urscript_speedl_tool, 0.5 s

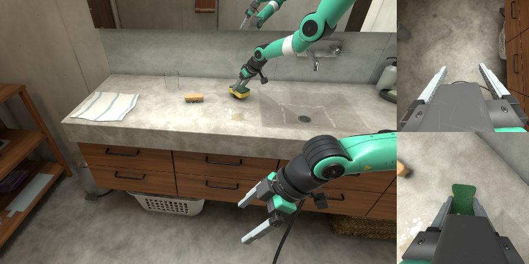R 191 531 1032, -29 86 42, 82 0 57, 48. L 100 498 289, -48 88 3, 5 0 100, 80. Base. Camera 1482, -1 62 79, 100 2 0

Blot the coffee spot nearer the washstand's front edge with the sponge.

speedl(in_tool([-0.021, 0.000, 0.036, 0.00, 0.00, 0.00]), a=5) # right
rq_move(107) # right
speedl(in_tool([-0.020, 0.000, 0.036, 0.00, 0.00, 0.00]), a=5) # left
rq_move(0) # left
set_base([0.000, 0.000, 0.000])
